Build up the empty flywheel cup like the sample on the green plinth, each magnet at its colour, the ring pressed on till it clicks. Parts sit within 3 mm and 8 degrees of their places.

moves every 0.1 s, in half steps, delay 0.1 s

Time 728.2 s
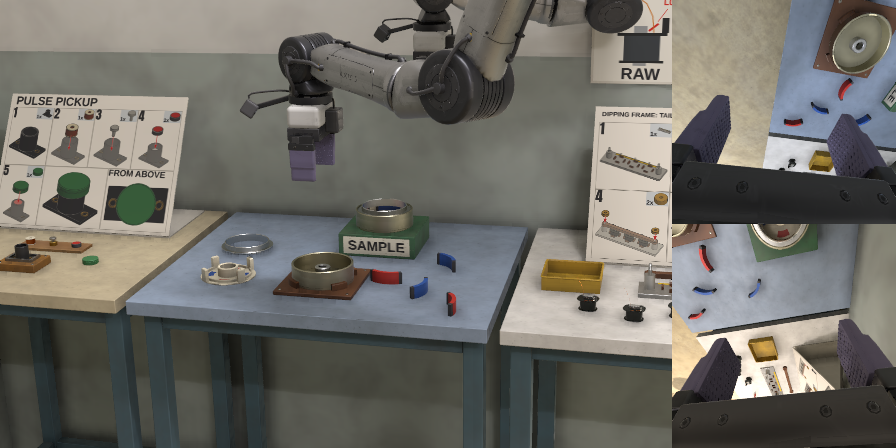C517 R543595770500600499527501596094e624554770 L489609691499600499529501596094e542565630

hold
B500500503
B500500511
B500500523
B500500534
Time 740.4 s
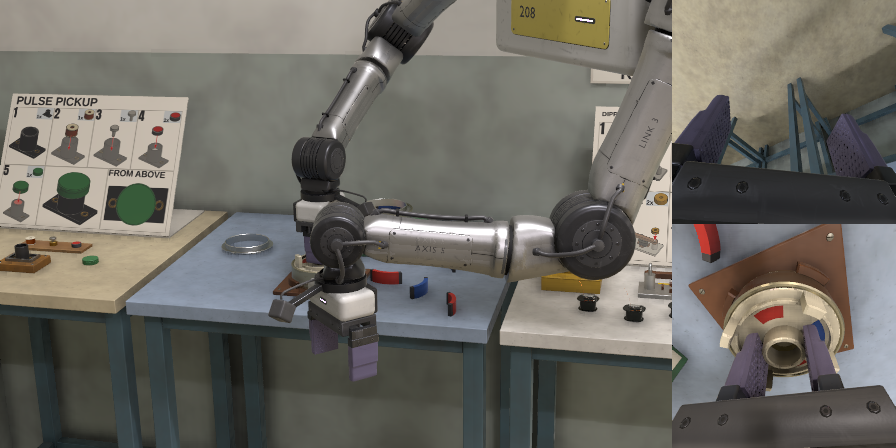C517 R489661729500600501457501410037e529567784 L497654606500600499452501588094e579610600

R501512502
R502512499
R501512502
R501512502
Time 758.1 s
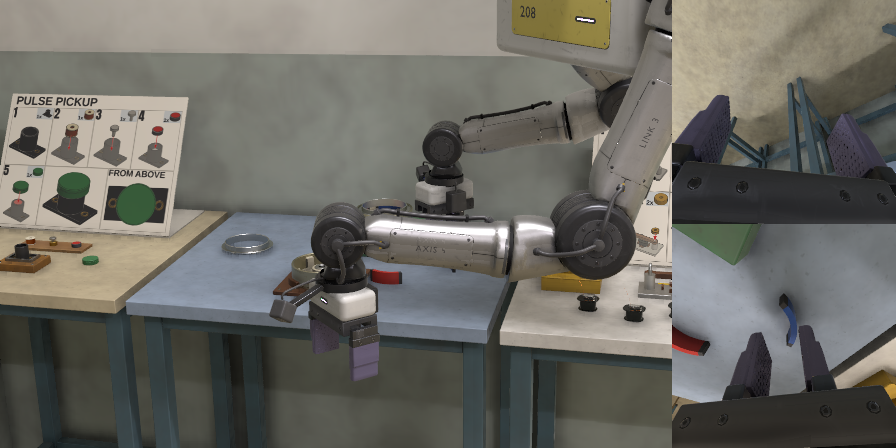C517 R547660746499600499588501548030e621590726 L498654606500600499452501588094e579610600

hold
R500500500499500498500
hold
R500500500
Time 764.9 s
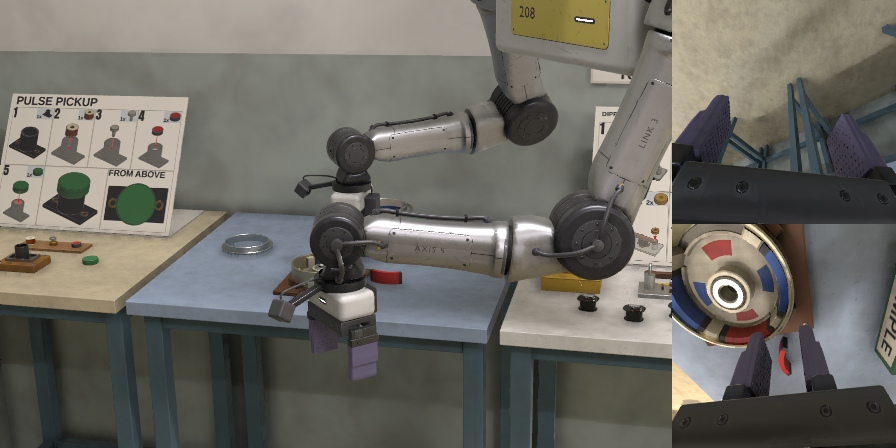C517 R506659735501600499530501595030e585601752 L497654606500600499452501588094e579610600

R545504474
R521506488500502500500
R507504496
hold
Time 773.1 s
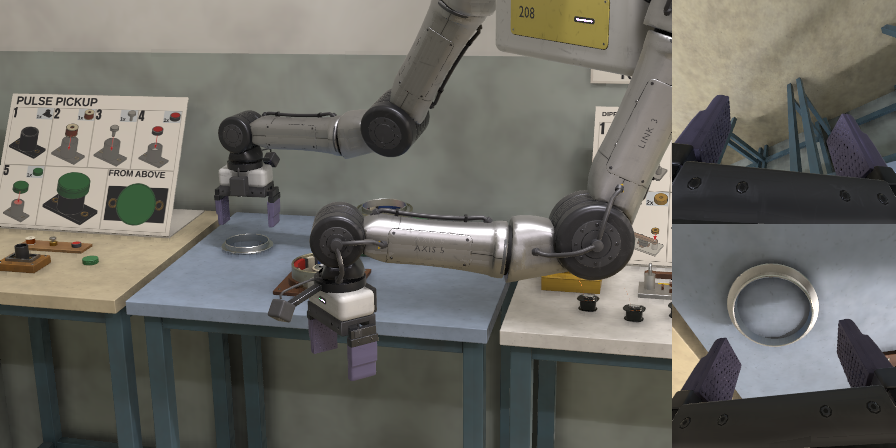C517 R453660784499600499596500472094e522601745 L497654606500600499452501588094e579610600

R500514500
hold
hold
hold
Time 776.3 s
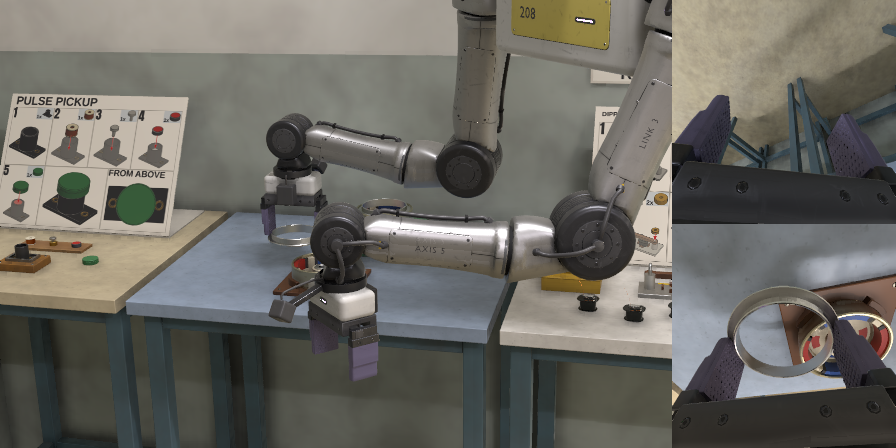C517 R479654745499600500596501473087e554616722 L498654606500600499452501588094e578610600

R554504422
R536508451
R517516478e524498490
R504516495
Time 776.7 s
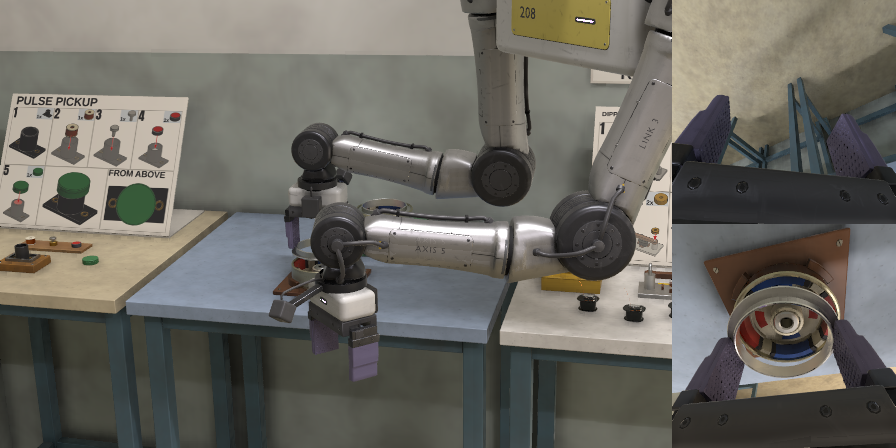C517 R489656730499600500596501473087e567617710 L498654606500600499452501588094e578610600

hold
hold
hold
hold
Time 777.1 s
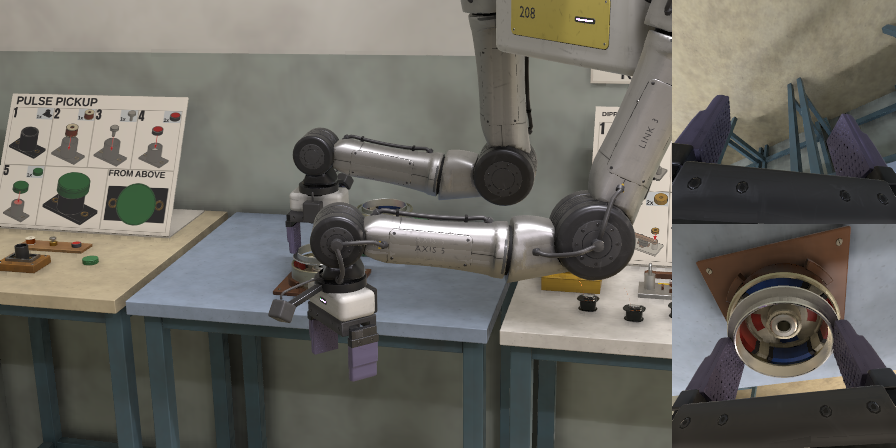C517 R490657730499600500596501473087e568617710 L498654606500600499452501588094e579610600

hold
R500502500
R501506502
R502510503
R499512503
R500512500
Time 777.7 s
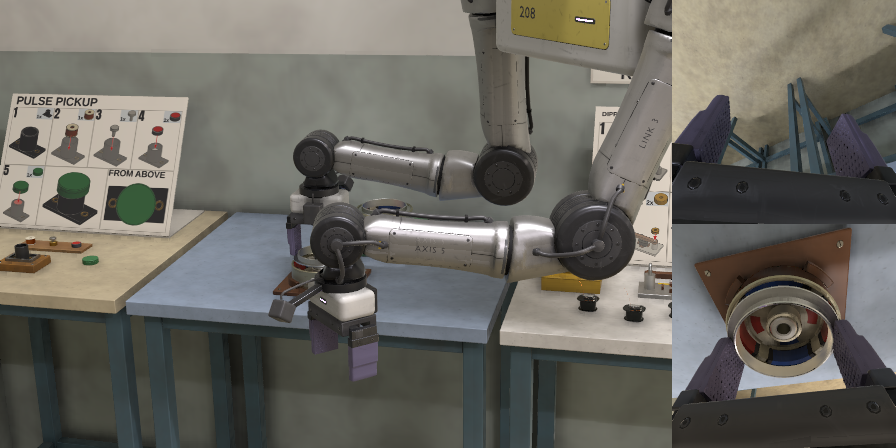C517 R490659730499600500596501473087e568617710 L497654606500600499452501588094e579610600

R499510498
R500510500
R500510500
R500510500
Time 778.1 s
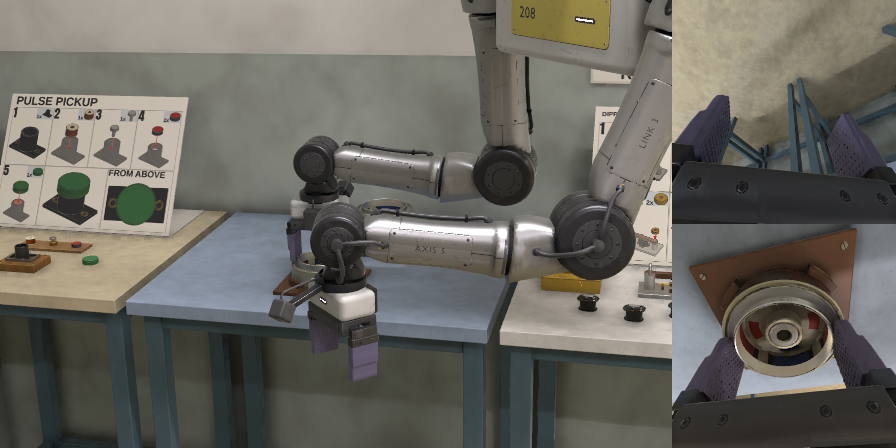C517 R490661730499600500596501473087e568617710 L498654606500600499452501588094e579610600

R500510500
hold
hold
hold
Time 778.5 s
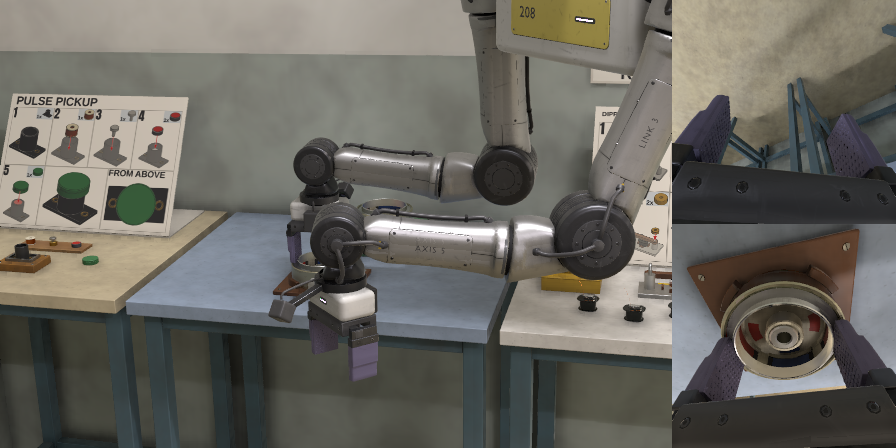C517 R490662730499600500596501473087e568617710 L497654606500600499452501588094e579610600

R500502500
R500498500
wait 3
R500500500500500500514
R500496500
R501480502
R500458500
R497436488
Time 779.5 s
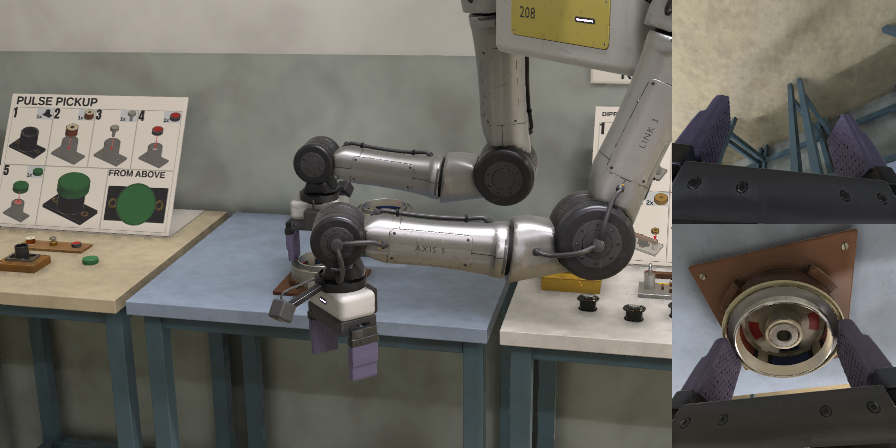C517 R490660730499600500596501473094e568617710 L497654606500600499452501588094e579610600

R490420471
R485410458
R480412458501502502500e470502504
R473432479501502506500e480492600
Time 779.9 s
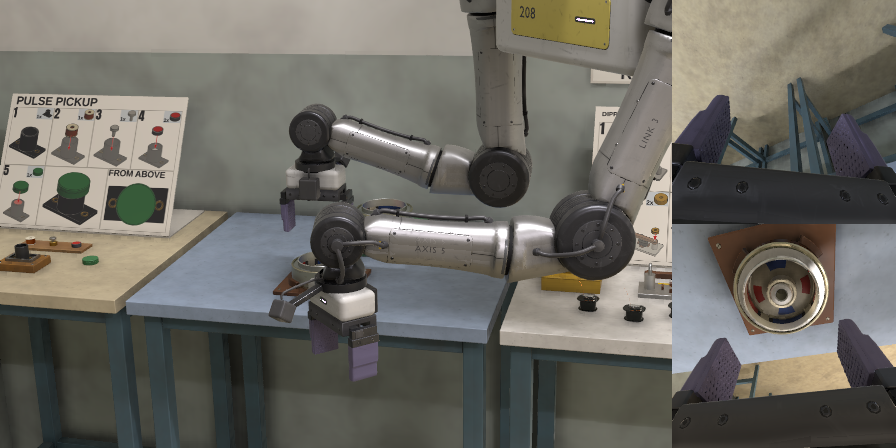C517 R488643725499600500596501473094e564617707 L498654606500600499452501588094e579610600

R490466494499500503500e493468697
R513486499499498494500e497458683
R517490497e494470596
R507488491e495486535
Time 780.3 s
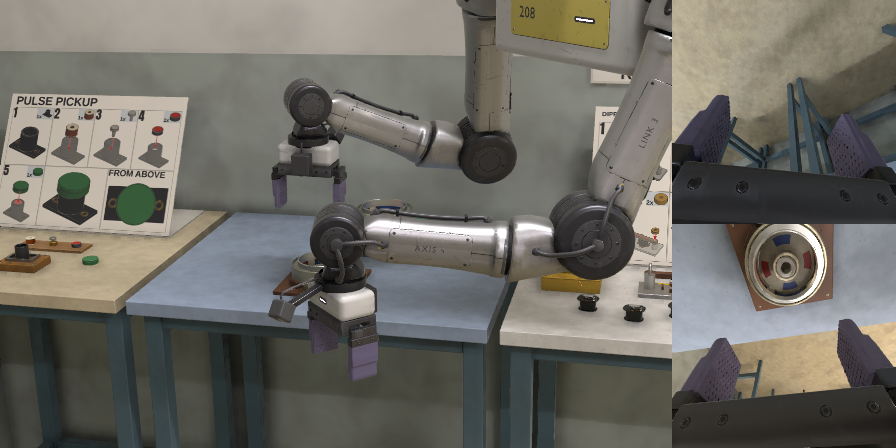C517 R486634722498600501596502473094e562612737 L497654607500600499452501588094e578610600

Re496494514
R501498502
hold
hold
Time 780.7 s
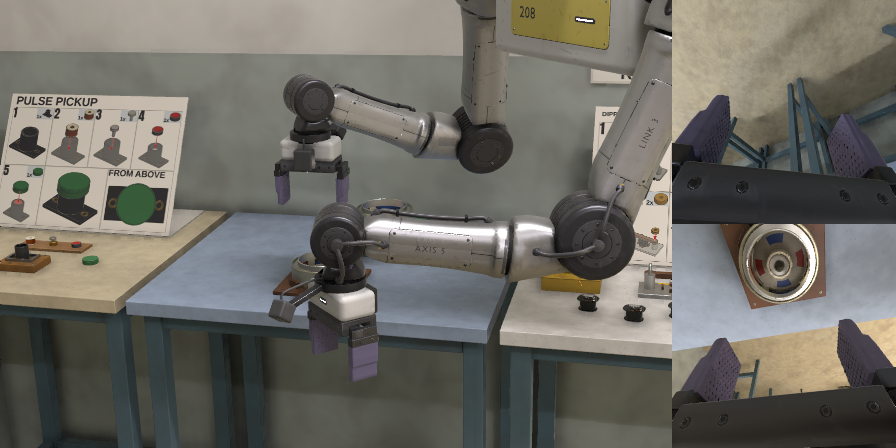C517 R487632721499600500596501473094e561610742 L498654606500600499452501588094e579610600

hold
hold
hold
hold
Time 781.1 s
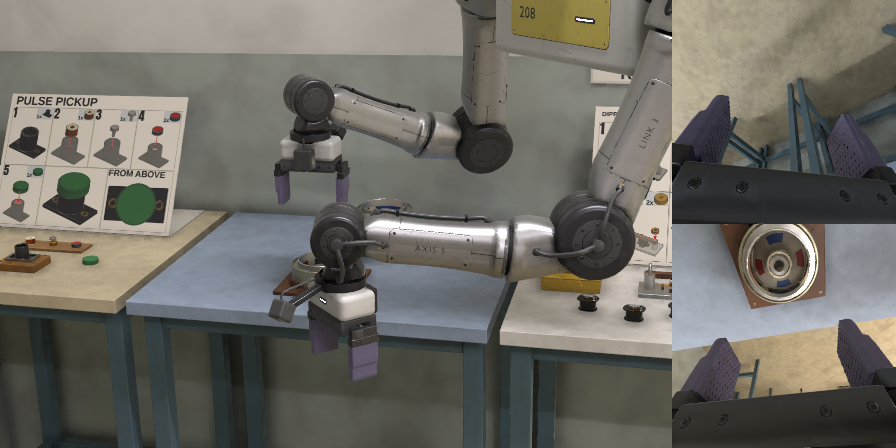C517 R487632721499600500596501473094e561610742 L497654606500600499452501588094e579610600

hold
hold
hold
hold
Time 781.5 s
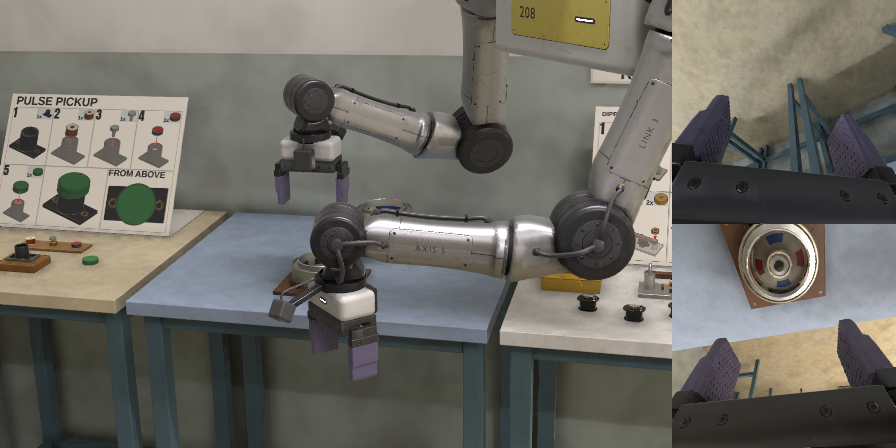C517 R487632721499600500596501473094e561610742 L497654606500600499452501588094e579610600

hold
hold
hold
hold
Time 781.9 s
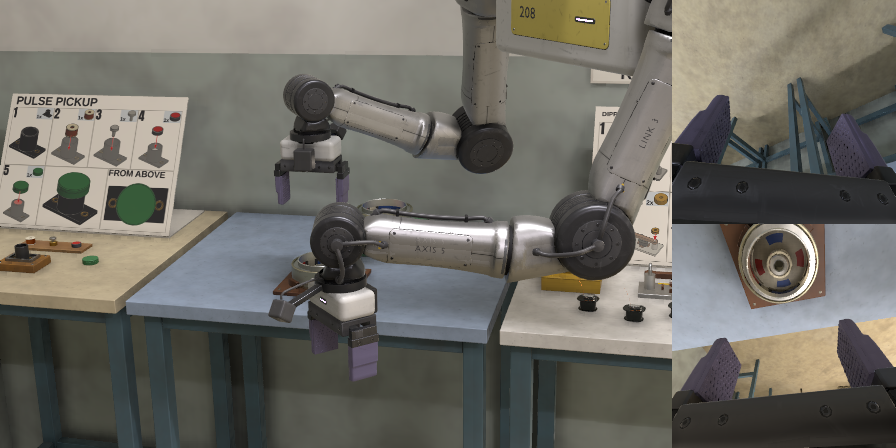C517 R487632721499600500596501473094e561610742 L497654606500600499452501588094e579610600

done
